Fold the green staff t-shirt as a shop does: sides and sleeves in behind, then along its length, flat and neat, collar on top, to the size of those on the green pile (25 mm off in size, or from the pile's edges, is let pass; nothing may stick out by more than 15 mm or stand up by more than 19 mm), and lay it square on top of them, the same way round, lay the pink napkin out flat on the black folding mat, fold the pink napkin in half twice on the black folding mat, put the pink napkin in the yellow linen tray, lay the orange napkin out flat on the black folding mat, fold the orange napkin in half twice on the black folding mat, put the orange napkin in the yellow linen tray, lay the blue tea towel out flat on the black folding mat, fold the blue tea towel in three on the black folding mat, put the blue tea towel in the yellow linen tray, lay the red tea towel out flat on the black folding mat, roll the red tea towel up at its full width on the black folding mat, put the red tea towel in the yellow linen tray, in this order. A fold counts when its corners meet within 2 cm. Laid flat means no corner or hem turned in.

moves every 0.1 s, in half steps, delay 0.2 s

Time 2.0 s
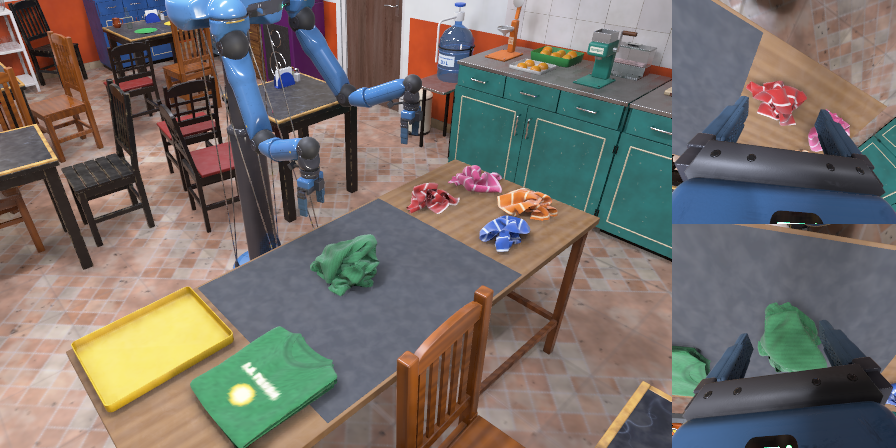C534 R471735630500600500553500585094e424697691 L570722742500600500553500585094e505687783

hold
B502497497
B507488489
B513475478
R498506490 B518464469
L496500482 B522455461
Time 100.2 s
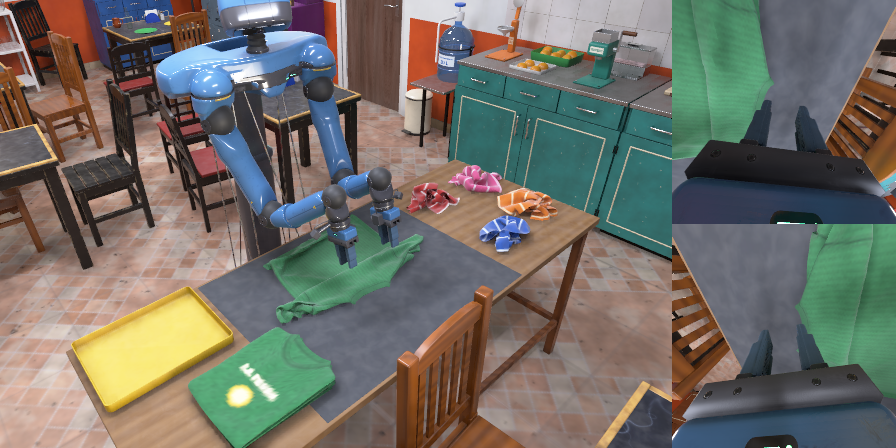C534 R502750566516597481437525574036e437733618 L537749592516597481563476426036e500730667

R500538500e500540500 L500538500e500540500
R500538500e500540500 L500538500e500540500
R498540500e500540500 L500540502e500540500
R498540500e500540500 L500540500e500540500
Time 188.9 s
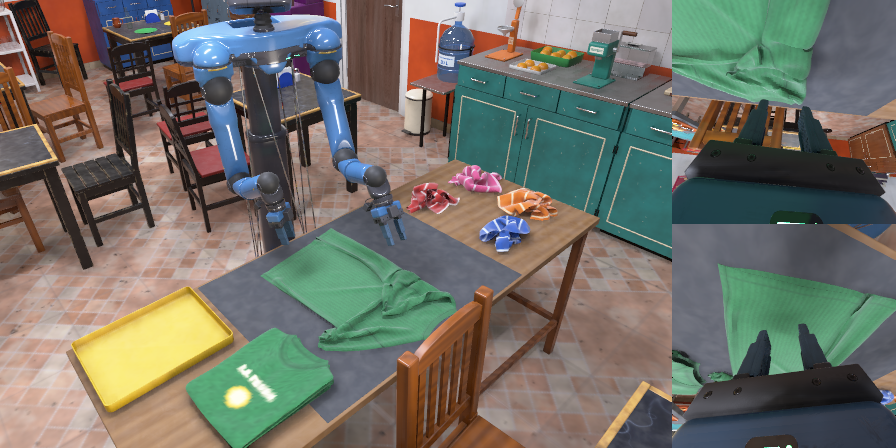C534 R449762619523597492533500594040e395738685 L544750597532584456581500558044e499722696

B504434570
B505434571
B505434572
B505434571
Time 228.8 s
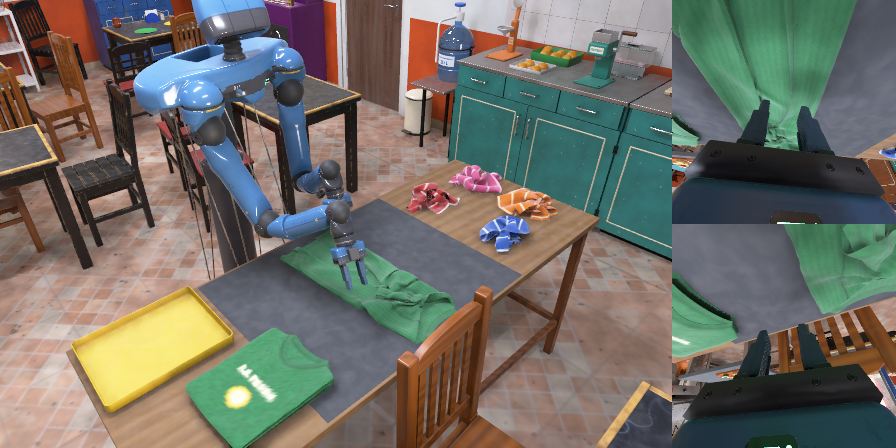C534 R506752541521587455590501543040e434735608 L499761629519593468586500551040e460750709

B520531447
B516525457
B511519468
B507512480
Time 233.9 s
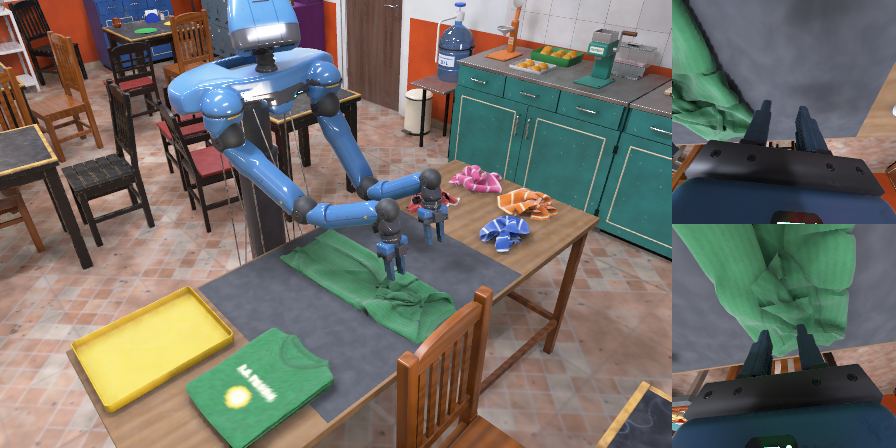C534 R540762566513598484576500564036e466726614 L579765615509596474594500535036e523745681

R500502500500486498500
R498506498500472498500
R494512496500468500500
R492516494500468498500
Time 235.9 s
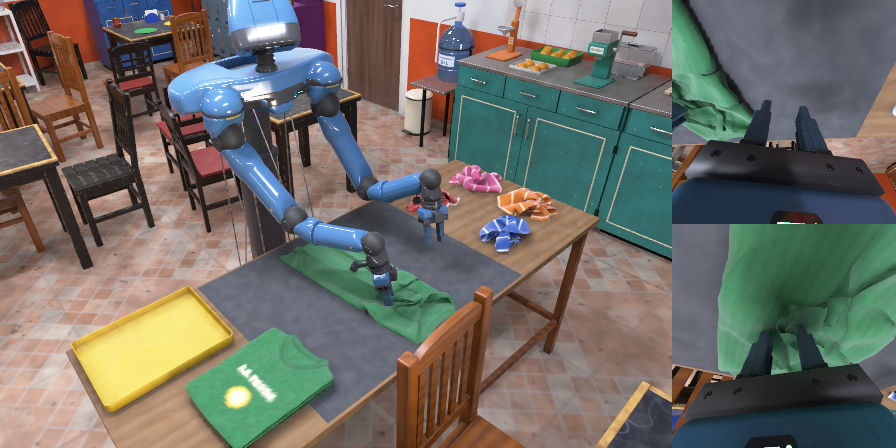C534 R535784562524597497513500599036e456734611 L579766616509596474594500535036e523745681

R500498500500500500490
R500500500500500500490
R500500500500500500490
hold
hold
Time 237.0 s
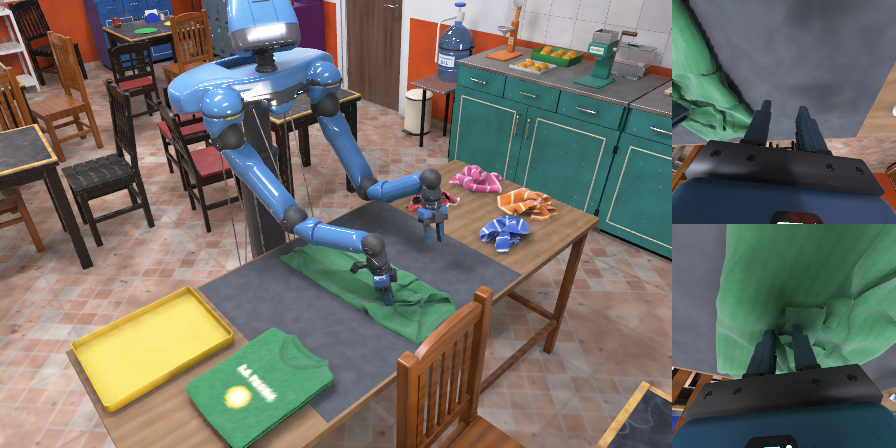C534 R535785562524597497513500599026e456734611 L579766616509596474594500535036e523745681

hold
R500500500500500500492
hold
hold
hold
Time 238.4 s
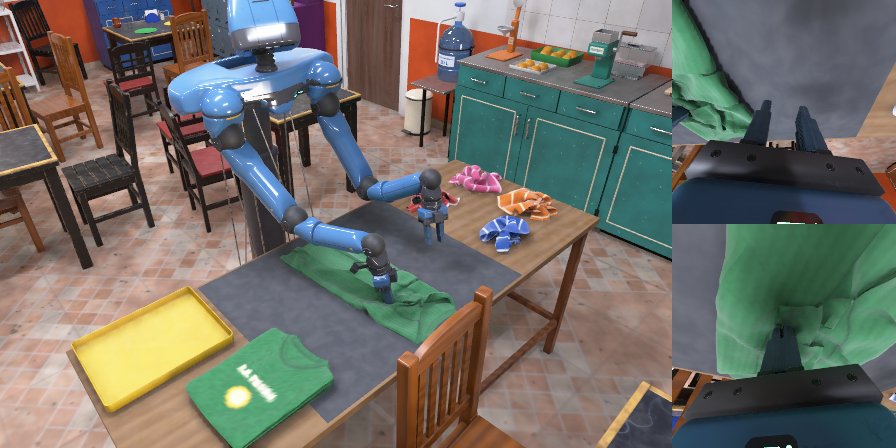C534 R535785562524597497513500599003e456734611 L579766616509596474594500535036e523745681

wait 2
R498486498498506500500
R496474496498510500500
R494460494500510500500
R492450490502510500500
R490446490500510500500
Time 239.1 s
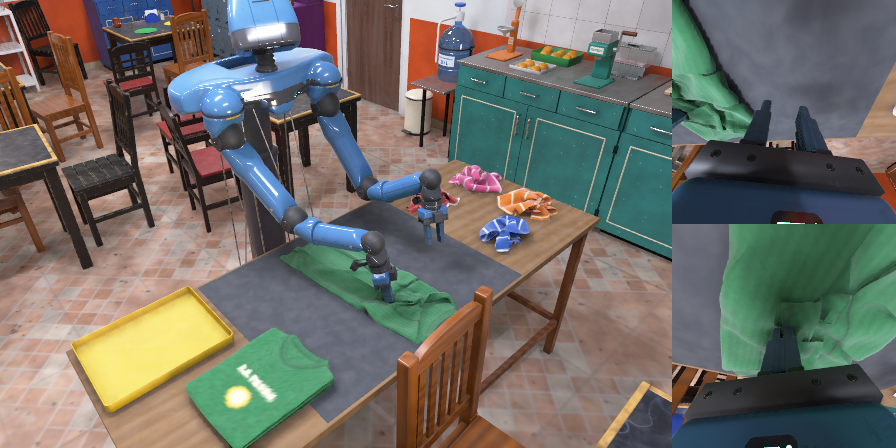C534 R535783562524597496516500599003e456734611 L579766616509596474594500535036e523745681

R488448490500512500500
R484452486500516498500
R480454478498520496500
R472456472498522496500
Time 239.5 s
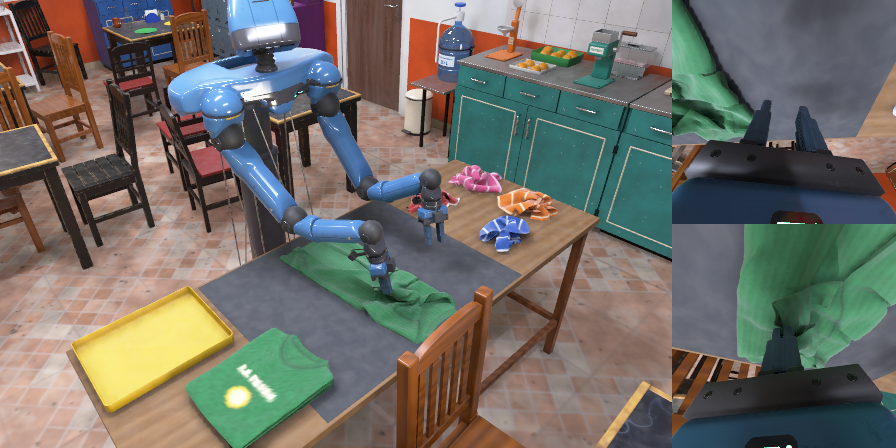C534 R533771560524597494525500597003e456733610 L579766616509596474594500535036e523745681

R469458467498522496500
R465464465498522496500
R463470465498524496500
R463476465498524496500
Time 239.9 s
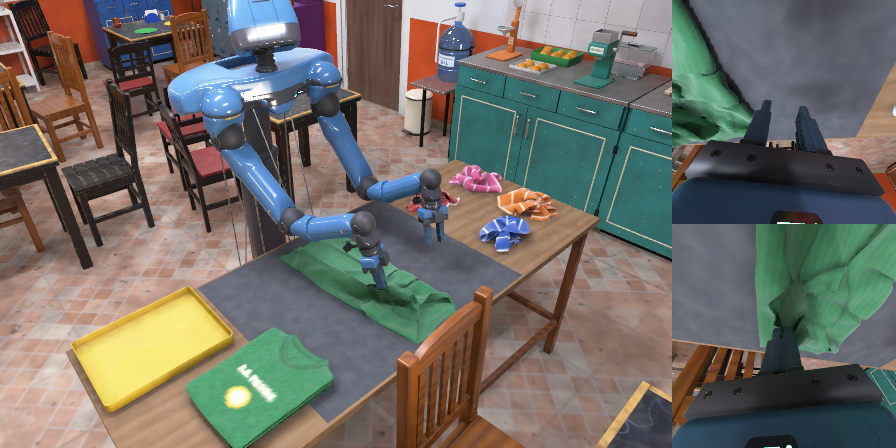C534 R527761554525596489540500592003e454734608 L579766616509596474594500535036e523745681

R465484467500522498500
R467496467500522500500
R469504467500522500500
R465510467502524502500
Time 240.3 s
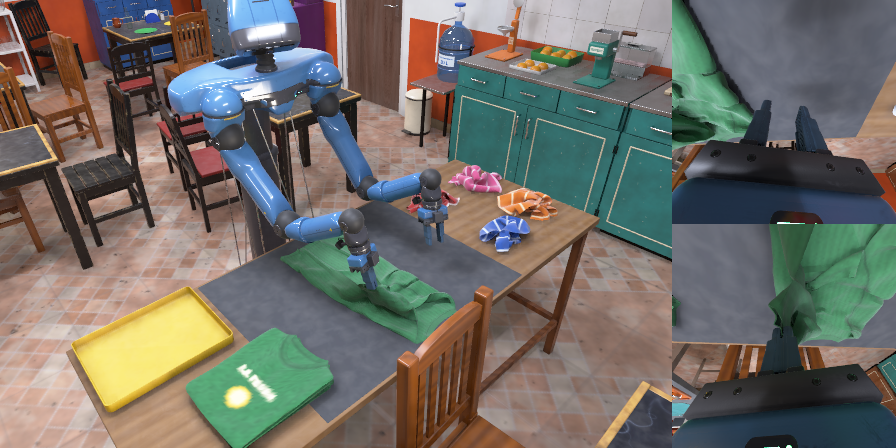C534 R519756546525595483555500583002e451735605 L579766616509596474594500535036e523745681

R463514467502524502500
R465516467502522502500
R464518469502522502500
R466518471502522502500
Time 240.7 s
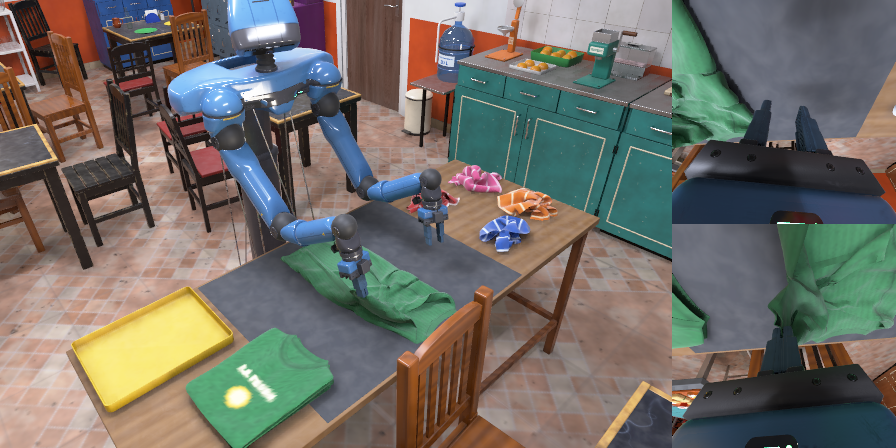C534 R511758539521596480569499572002e448735603 L579766616509596474594500535036e523745681

R468520471502522502500
R472518476502524502500
R478514480502524502500
R484510484502522502500
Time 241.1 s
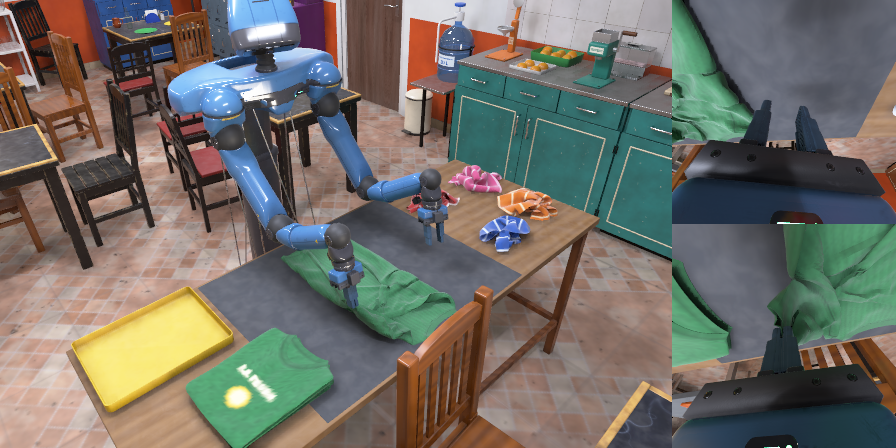C534 R503763532517596479580499560002e445736601 L579766616509596474594500535036e523745681

R490506490502520502500
R494504496502514502500
R498500500
hold
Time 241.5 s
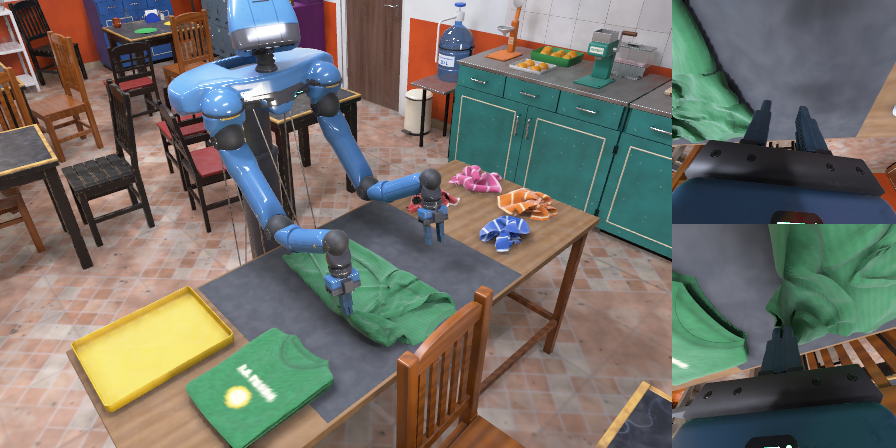C534 R500765529511597478589500545002e444735599 L579766616509596474594500535036e523745681

hold
hold
hold
hold
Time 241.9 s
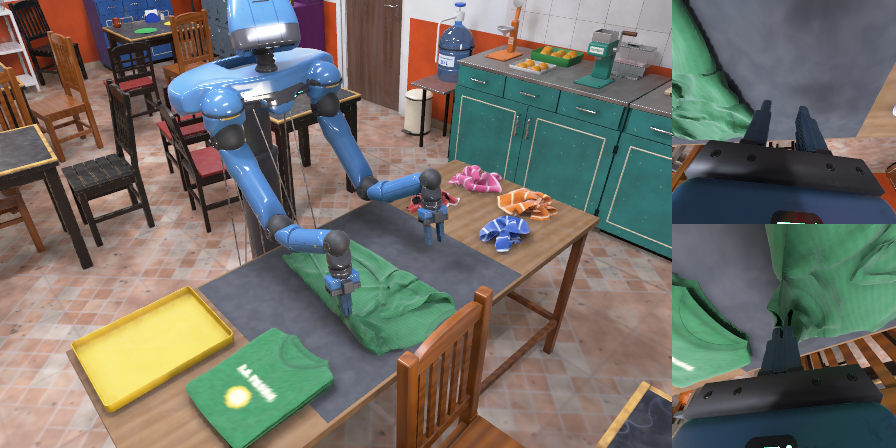C534 R499765529510597478590500543002e445735599 L579766616509596474594500535036e523745681

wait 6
R496502496500506500500 L494498494500502500500
R494506492500512500500 L486494486500504500500
R490512486500514500500 L476492476500504500500
R486516482500514500500 L469490465500504500500
R484520478498514500500 L461488457500504500500
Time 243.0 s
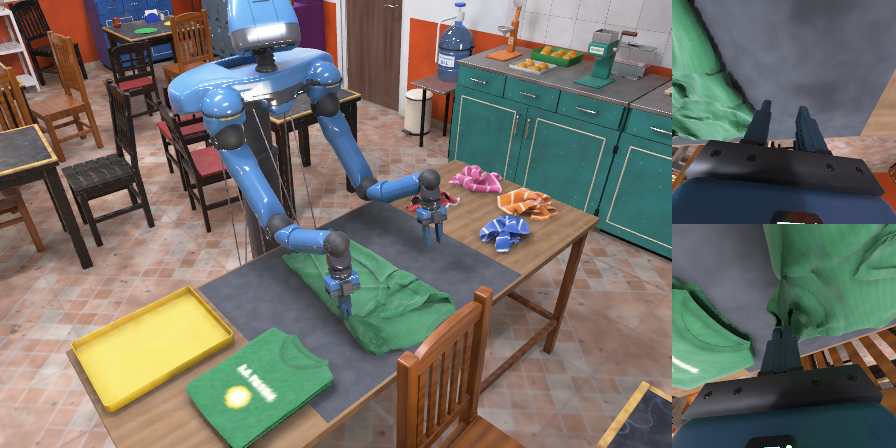C534 R499767527509597478593500538002e445734599 L577765613509596474594500533036e523745680

R482524474498514500500 L453488451500504500500
R482524474500514500500 L447490449500504500500
R482524476500512500500 L445492449500504500500
R484524478500512500500 L447492449500504500500
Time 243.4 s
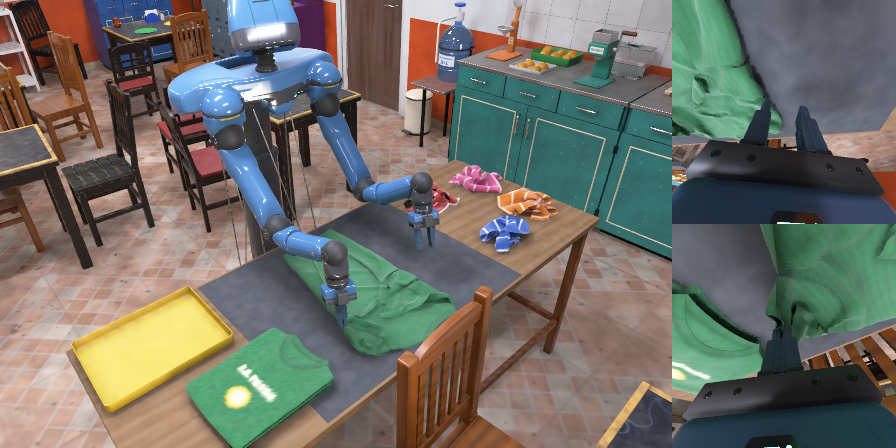C534 R495772522506597477596500528002e443734597 L568763604508596474595500530036e520744675

R484524482500514500500 L451494447500504500500
R486522486500512500500 L453498449
R488524488500510500500 L451502449
R490524488502510500500 L447506447
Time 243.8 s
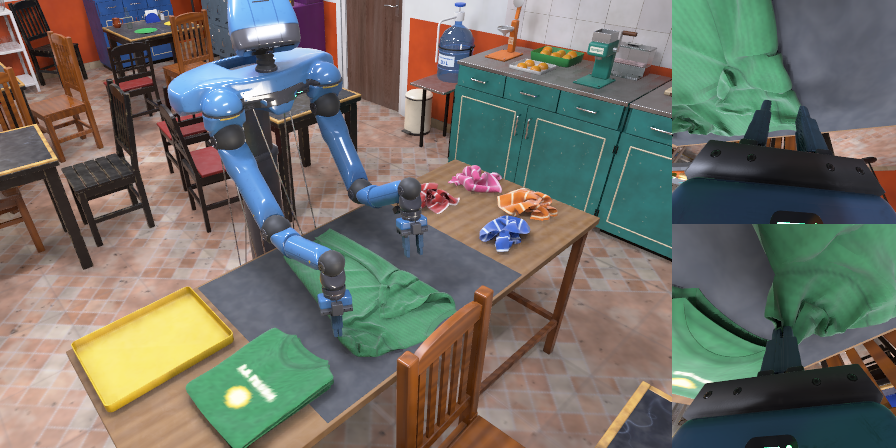C534 R492777518504597477598500518002e442732595 L556761592507596474596500527036e515741669

R490526488502510500500 L445510443
R490526488502508500500 L449512445
R490524490502508500500 L455512451
R494516494502510500500 L467506463
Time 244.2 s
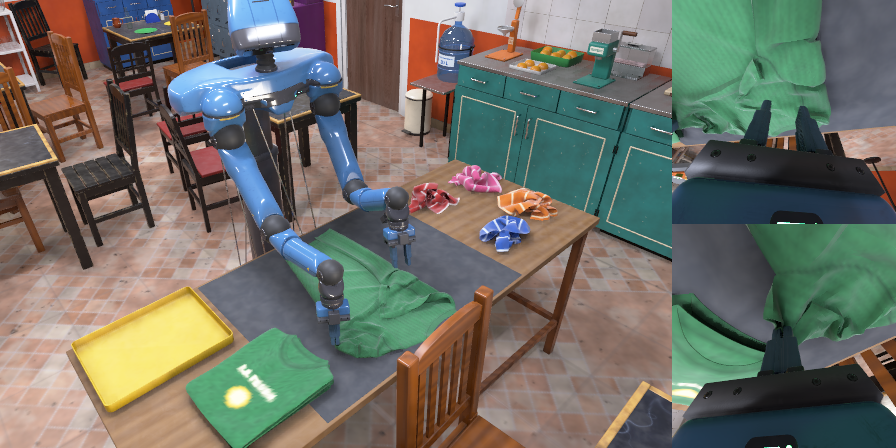C534 R489783515502597478599500511002e442731593 L544763580507596474596500527036e510739663

R496510496502508500500 L476504476
R498504498500504500500
L498498498
L500498500
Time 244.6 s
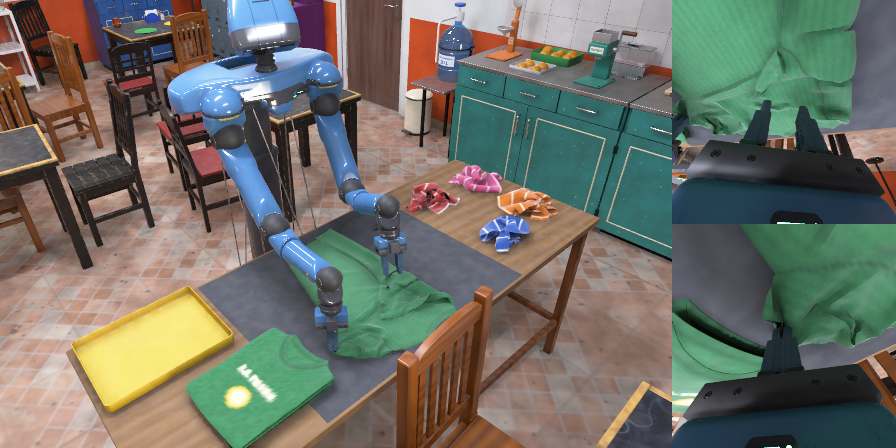C534 R488787513501598479600500505002e442729591 L538765573507596474596500527036e507736659

hold
hold
R500500500500502500514
R500500500500502500507
R500498500500500500500
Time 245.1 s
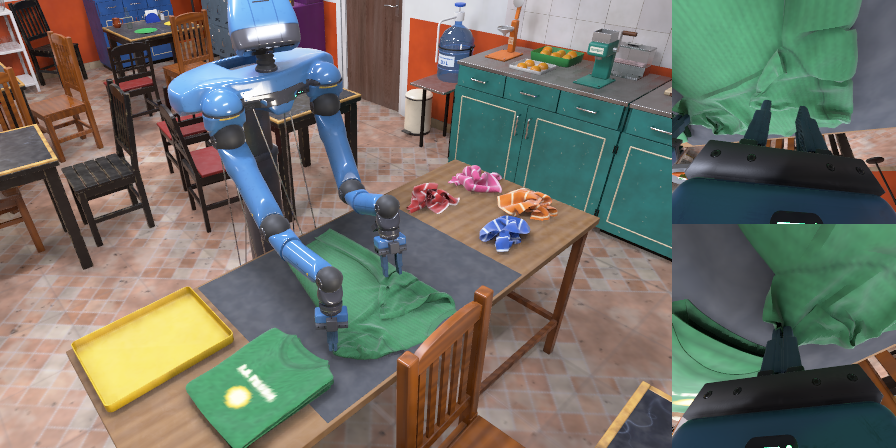C534 R488787513501598479600500505002e442729591 L538765573507596474596500527036e507736659

hold
R500500502500500500510
R500500502
hold
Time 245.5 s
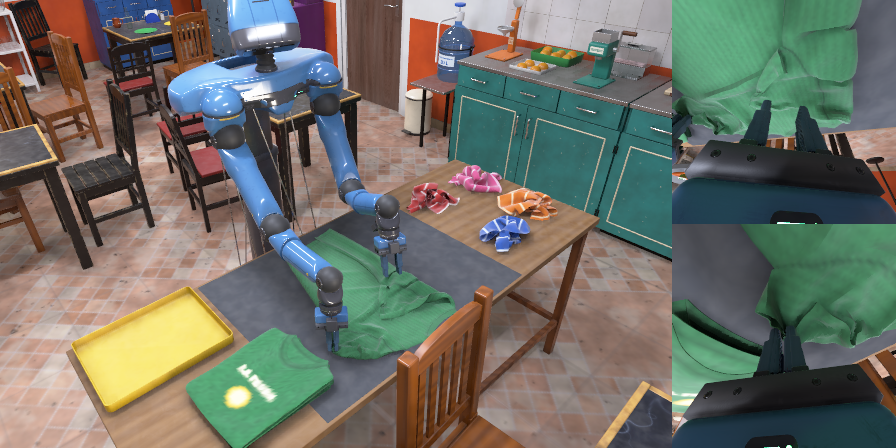C534 R488787513501598479600500504009e442729591 L538765573507596474596500527036e507736659

hold
hold
hold
hold
hold
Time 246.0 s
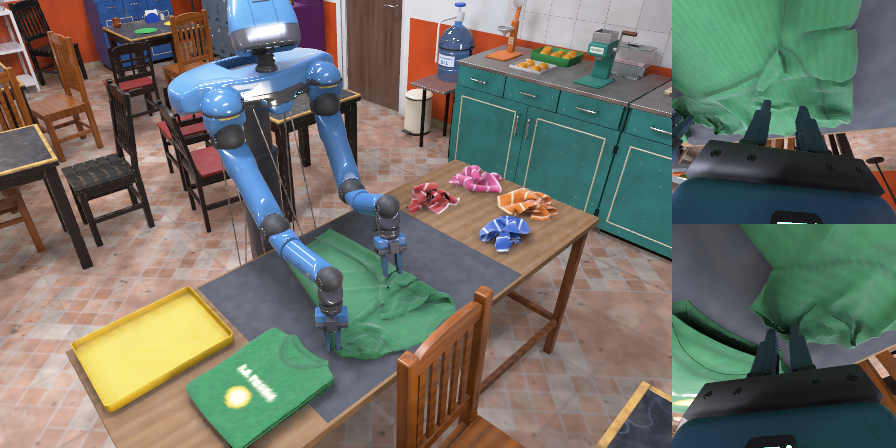C534 R488787513501598479600500504019e442729591 L538765573507596474596500527036e507736659

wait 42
R500498500500500500509
hold
hold
hold
hold
hold
R500496500 L498500498498502500500
R498478500 L490504484496510498500
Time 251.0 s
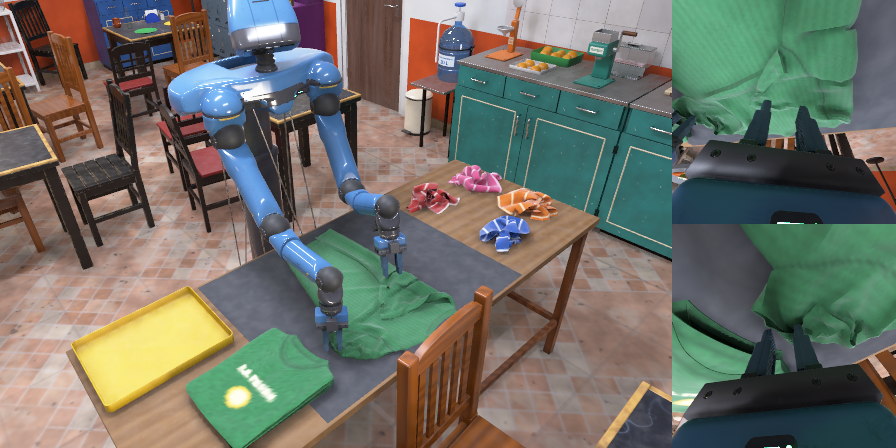C534 R488787513501598479600500504028e442729591 L538765573507596474596500527036e507736659

R498460500 L480510470494518498500
R498452500 L475514462492522498500
R502452502500498500500 L473516462490522498500
R506470500498490498500 L480516470494516500500
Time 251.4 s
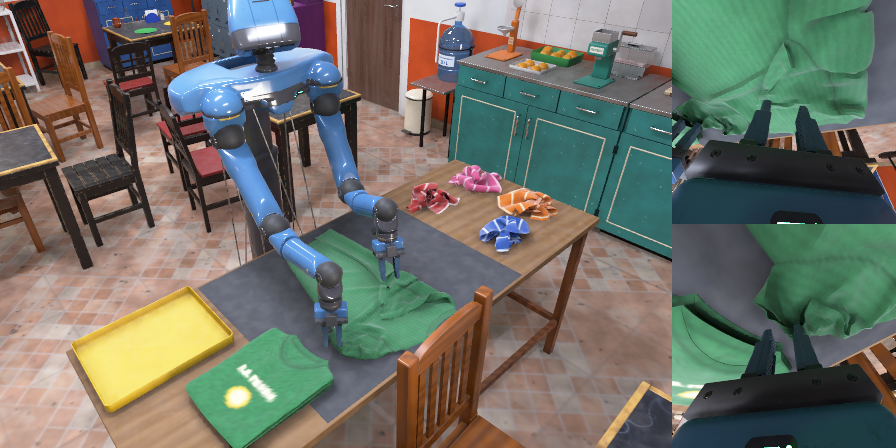C534 R488781513501598479600500504028e442729591 L535767568506595470598500518036e506735658

R510490500496480498503 L488514480496508500500
R516498502494476498500 L492512486498506500500
R522498502494476498500 L494512490498506500500
R528500502494476498500 L496510490498506500500
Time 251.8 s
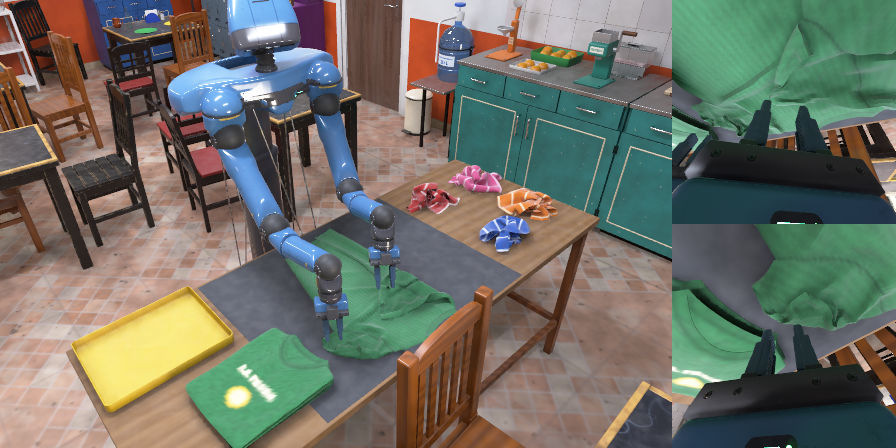C534 R490775513504597477599499515030e442729592 L531770562503594465600500508036e505734656

R532500503494476498504 L496512492498506500506
R532498503494476498500 L496510492498506500500
R534498503494474496500 L496510494498506500500
R534498505494474496500 L496508494498506500500
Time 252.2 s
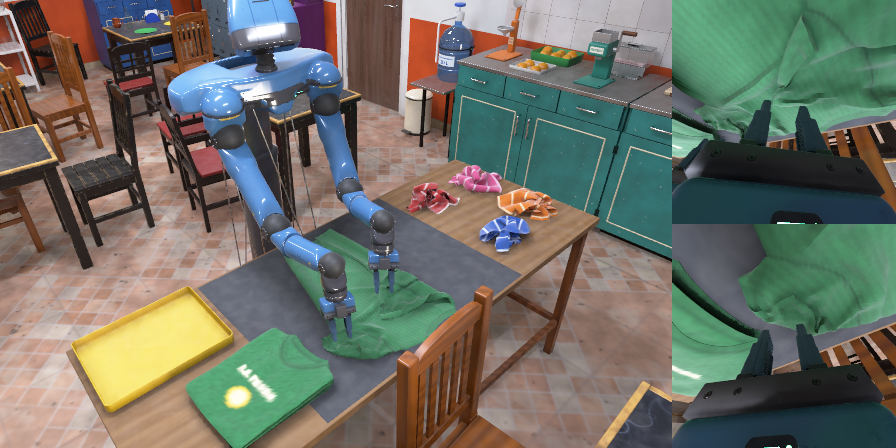C534 R496776514510596474594499533035e443730593 L530773560501593464600500503036e505733655

R532498505494476498505 L496508494500506500500
R528496502492476498500 L498508494500506500500
R524498504492476496500 L498506496498504500500
R518498504494476496500 L498502498498504500500
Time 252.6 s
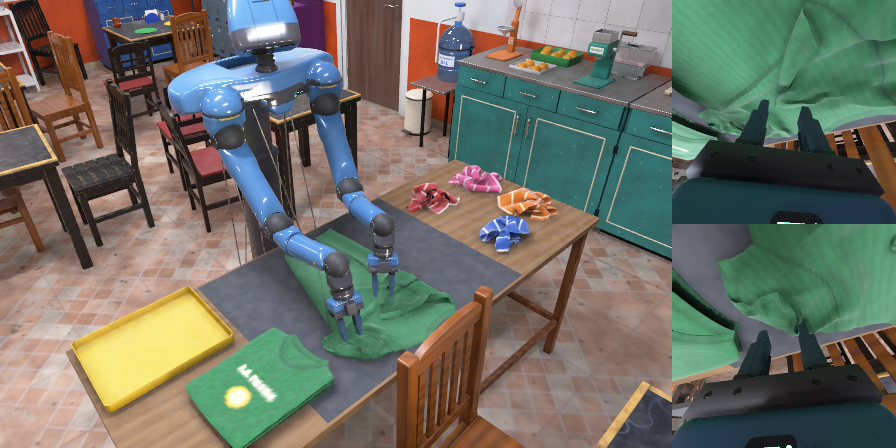C534 R503775514517595472586499550040e445729594 L529775558499593464600500498042e505733655

R512498502494478498500 L498502500498506500500
R504498500496486498500
R500500502
hold
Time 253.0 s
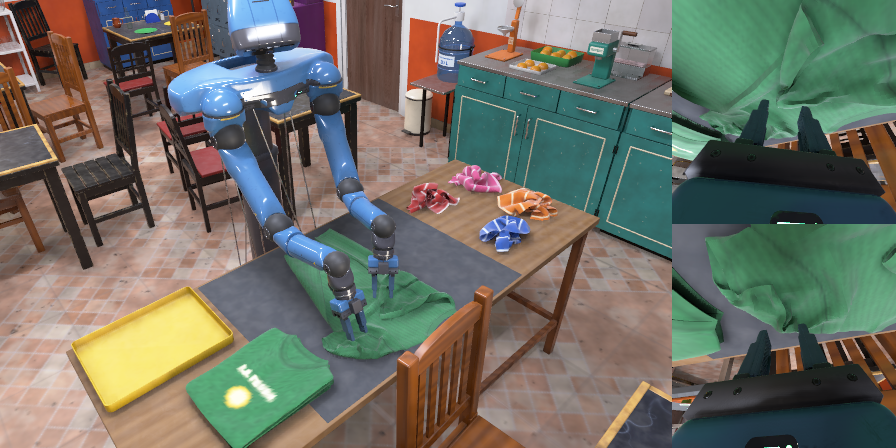C534 R507775515524593471576500565040e444731595 L529776558498593463600500494042e505733655

hold
R498524500 L498522502
R498548500 L498544502
R498548500 L500544502
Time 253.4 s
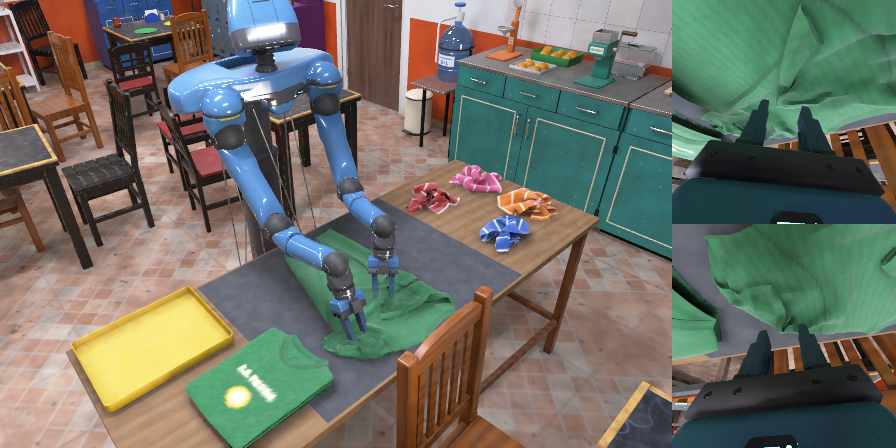C534 R507775515525592471576500565040e444731595 L529776558498593462600500494042e505733655

R500534500 L500530500
R500524500 L500524500
R500518500500500500500 L500520500
R500512500 L500514500
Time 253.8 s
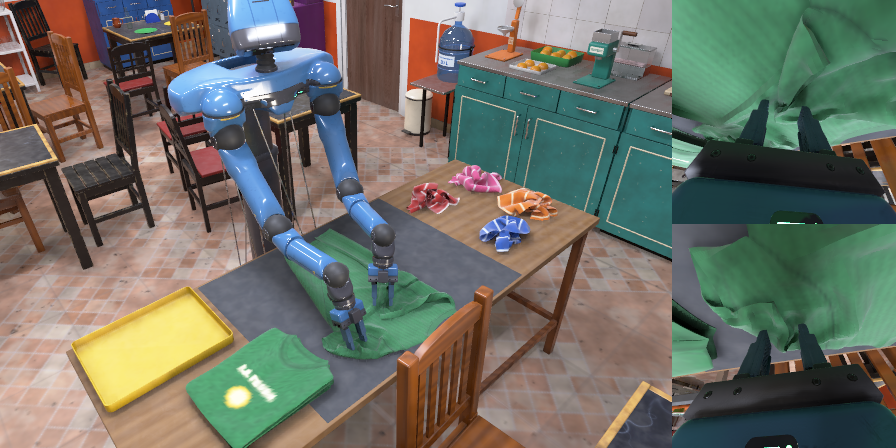C534 R507785515525593471576500565040e444732595 L529785558498593463600500494042e505734656

R502508500 L500508500
hold
L500500500
R500498502500500500490 L500500500500500500490
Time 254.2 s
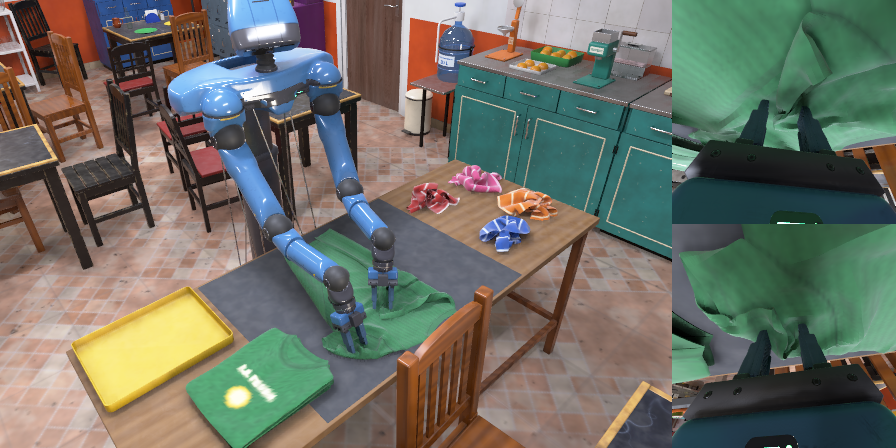C534 R507788515525593472576500565040e444732595 L529788558498593463600500494042e505734656

R498500502500500500490 L500500500500500500490
R500500500500500500490 L500500500500500500490
hold
R500498500500500500503 L498498500500500500503
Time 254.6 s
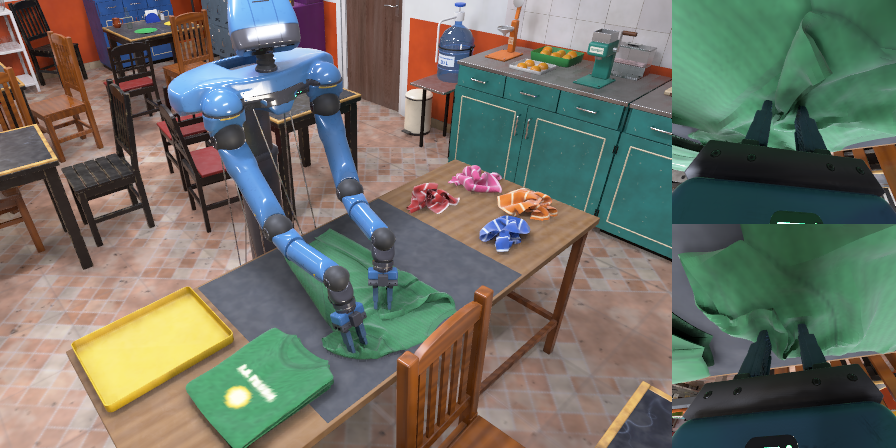C534 R507788515525593471576500565032e444732595 L529788558498593463600500494032e505734656

R498500500500500500496 L498498500500500500494
hold
R500500500500500500494
hold
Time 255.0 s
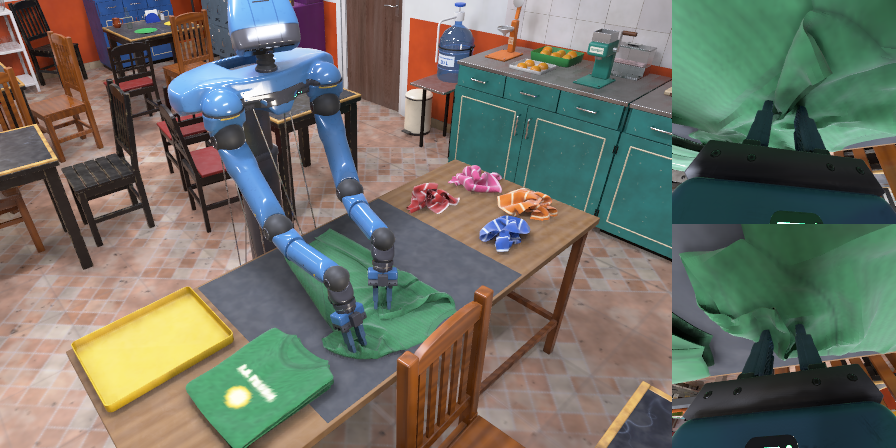C534 R507788515525593472576500565033e444732595 L529788558498593463600500494032e505734656

R500498502500500500504
hold
hold
R500500500500500500490 L500500502500500500493
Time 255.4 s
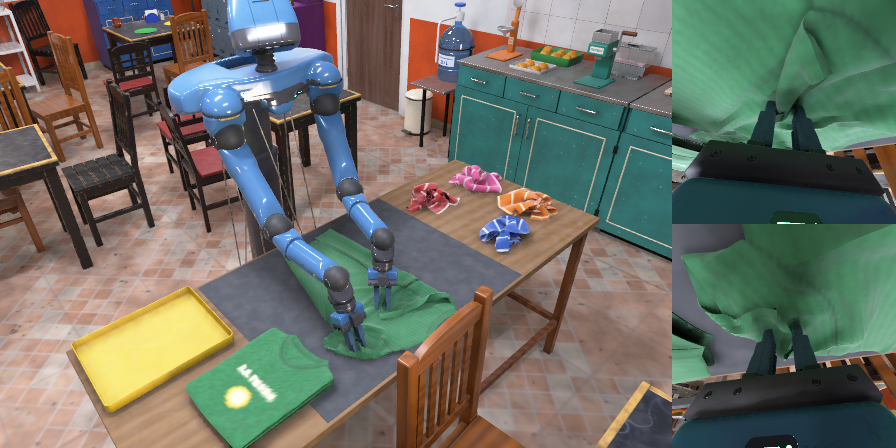C534 R507788515525593472576500565027e444732595 L529788558498593463600500494026e505734656

R500500500500500500490
R500498500500500500503
hold
hold
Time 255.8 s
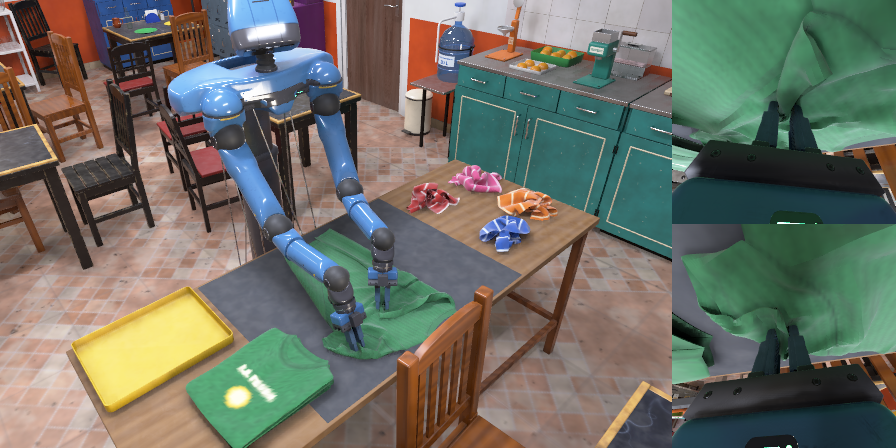C534 R507788515525593472576500565017e444732595 L529788558498593463600500494019e505734656

R500500500500500500490 L500498500500500500493
R500500500500500500490
R500498500500500500490 L500500500
hold
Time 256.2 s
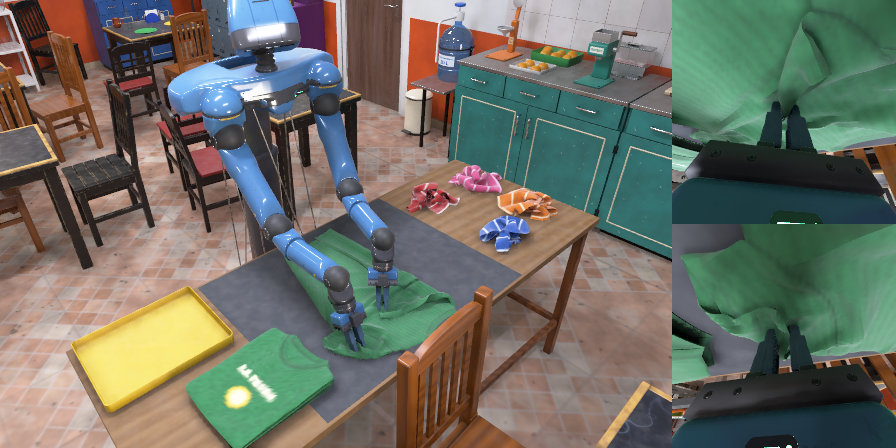C534 R507788515525593472576500565020e444732595 L529788558498593463600500494013e505734656

R500500500500500500494
R500500500500500500503
R500500500500500500496 L500500500500500500495
hold
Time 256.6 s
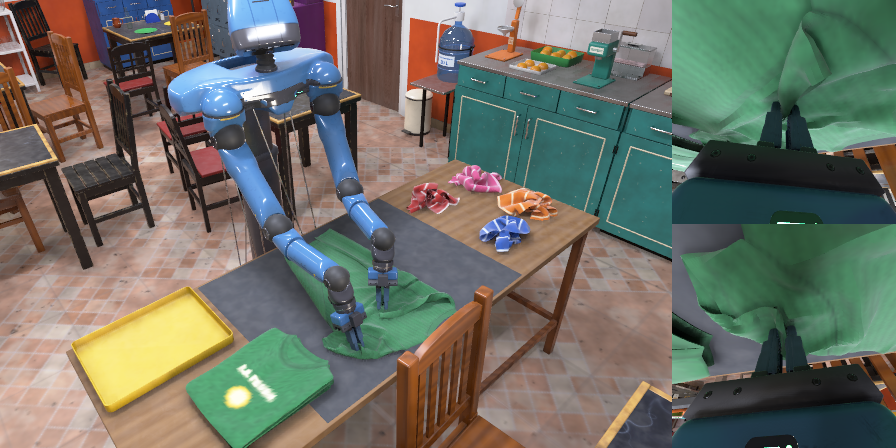C534 R507788515525593472576500565013e444731595 L529788558498593463600500494013e505734656

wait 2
L500498500500500500504
L500498500500500500503
R498498502500500500495 L500500500500500500495
hold
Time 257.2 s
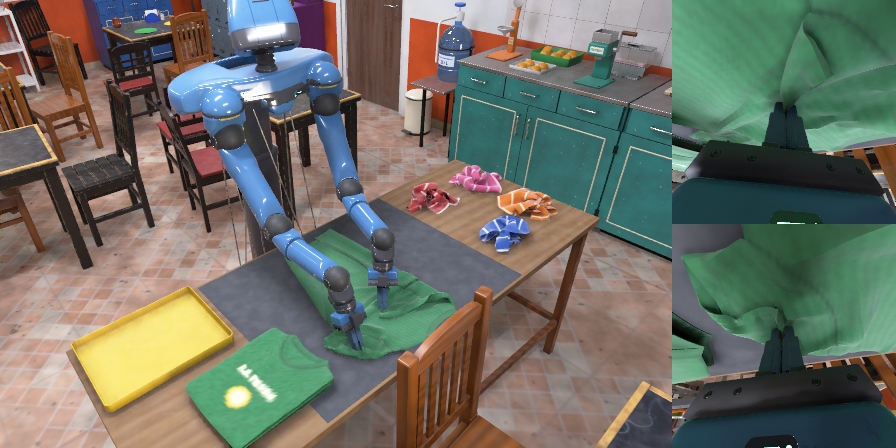C534 R507788515525593472576500565006e444731595 L529788558498593463600500494005e505734656

R500500500
hold
hold
hold
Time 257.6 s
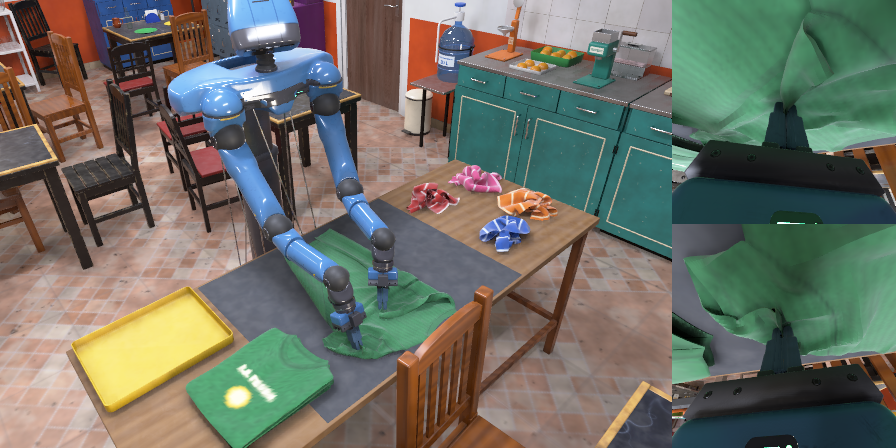C534 R507788515525593472576500565003e444732595 L529788558498593463600500494005e505733656

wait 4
R500494500500496500500 L504488500500494500500
R500486500500494500500 L510476500500488500500
R498476498500494500500 L516462500500486500500
R498472496500492500500 L522450502500486500500
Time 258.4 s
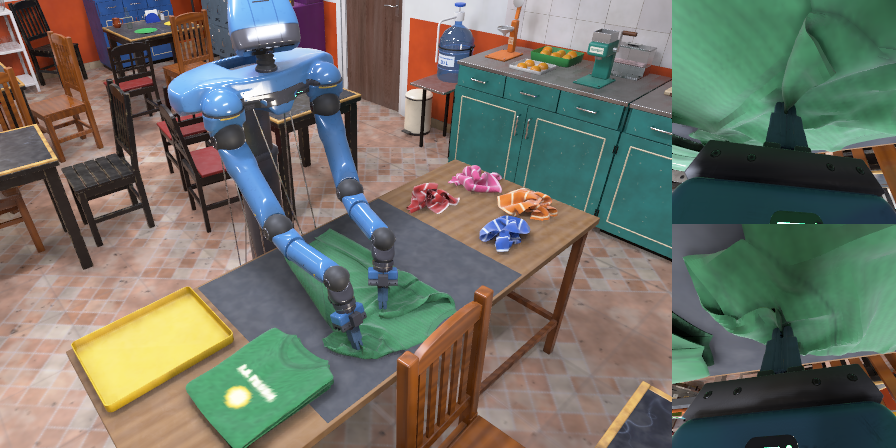C534 R507788515525593472575500566003e444731595 L529787558499593463600500496004e505734656

R498470496500492500500 L524444506500488500500
R498472496500492500500 L522446510500486500500
R498478496500490500500 L524450516502482500500
R498482494498488498500 L526454522504480500500
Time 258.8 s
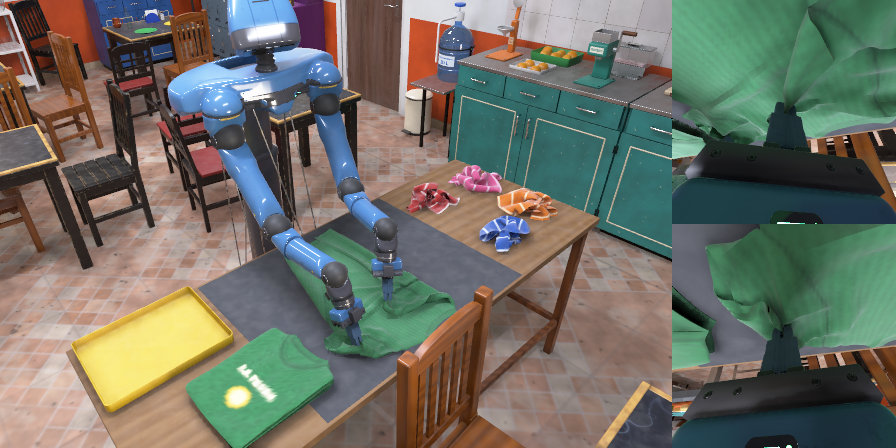C534 R507782514526593473571500570003e443731594 L534777558502593462600500506004e506733655

R496484492498486498500 L532452527504478500500
R496486490500486498500 L536452531504476502500
R498486488500486498500 L541454537504476502500
R498488488498486500500 L545458541504478502500
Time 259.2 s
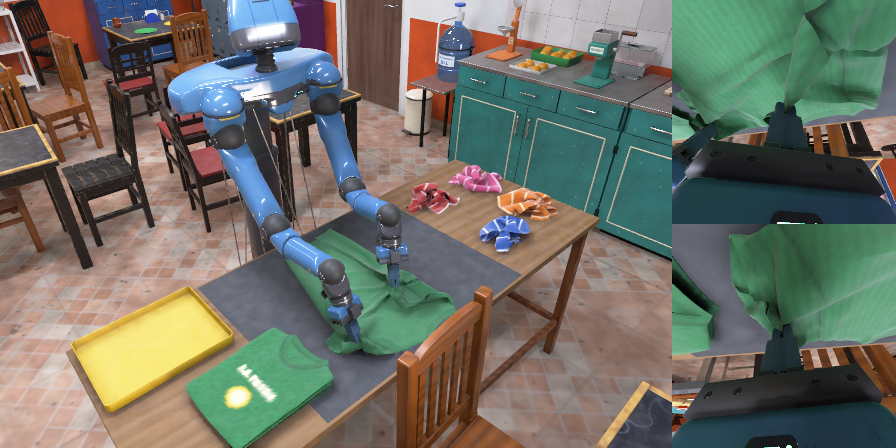C534 R506778513529592475565500576003e443730592 L539767563508593465598500521003e508733656

R498490490498486498500 L549462541504478500500
R496490490498486498500 L547466541504478500500
R496492490498486498500 L545476541504476502500
R498496492498488498500 L543486541504478502500
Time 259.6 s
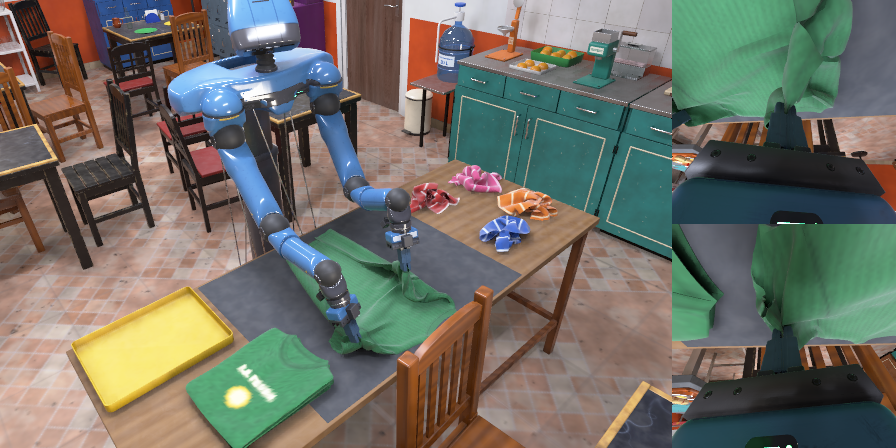C534 R506775510533592478556500583003e442727590 L549757571512594469593500538003e512732657

R498500494500488500500 L543494543504478500500
R498500496500488500500 L543498543502476502500
R498498496500488500500 L545500543502476502500
R496500496500488500500 L545500545504478502500
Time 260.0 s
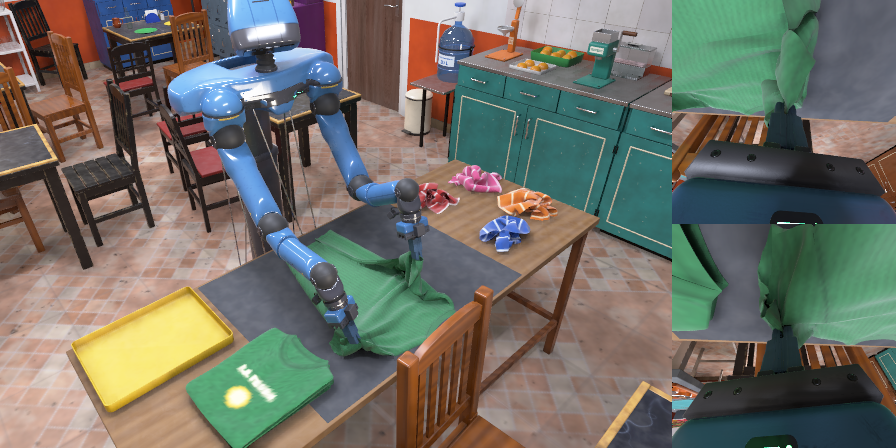C534 R505775508536591481548500588003e441725587 L559754580516595474585500553003e516732659

R496500496500488500500 L545502545502478502500
R496502496500488500500 L545502545502476502500
R498502496500488500500 L545502545504476502500
R498502498500490500500 L543502545504478502500
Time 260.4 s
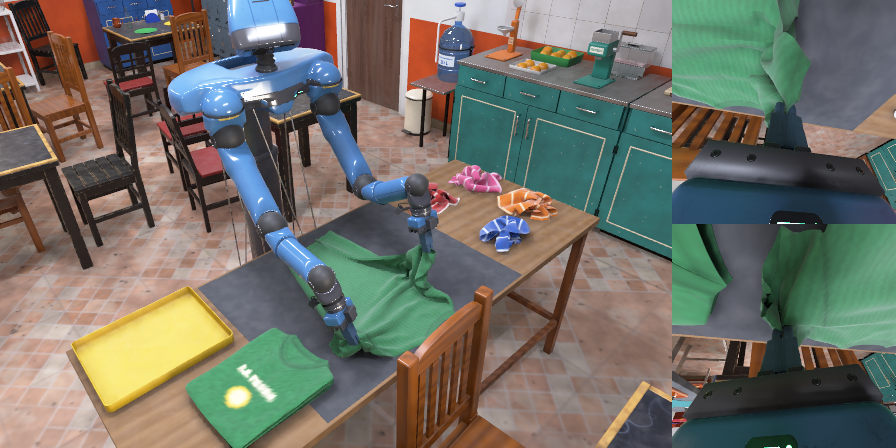C534 R505775507537591484540500592003e441723585 L570754590519596478574501567003e520733663

R498502498500490500500 L543502543502478502500
R498502498500488500500 L541502541502478502500
R498502498500488500500 L539502541502478502500
R496504500500490500500 L537504539502476500500
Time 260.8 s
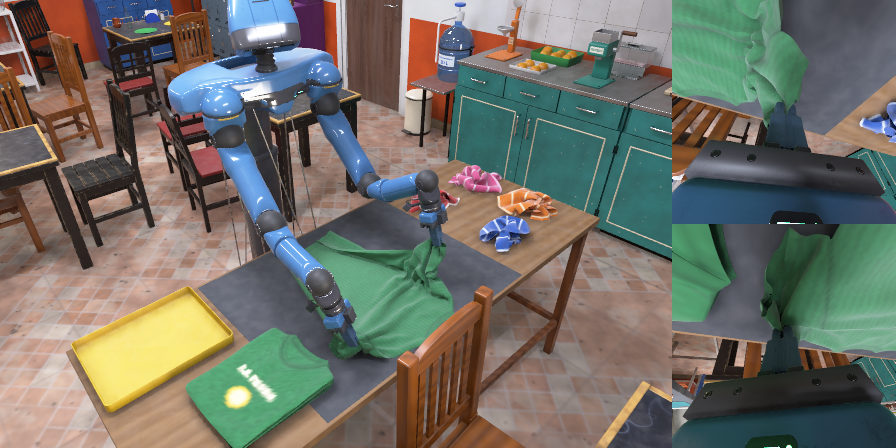C534 R504776507539591487532500595003e441720583 L580755599520597484561500579003e524733666

R496502500500492500500 L537510539502478500500
R498502500500494500500 L537518539500482500500
R500502500500494500500 L537530539500482500500
R498504500500494500500 L539540539500482500500
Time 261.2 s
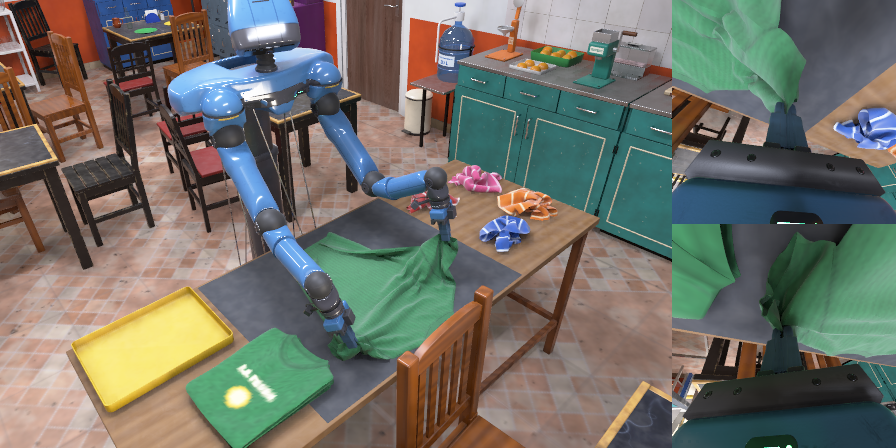C534 R504776506540591490525500597003e441718582 L588756608522597489547500588003e528733669

R498502500498496500500 L537546539500482500500
R498502500498496500500 L535550539500482500500
R500502500500496500500 L529546534500482498500
R500502498500496500500 L526540530500482498500
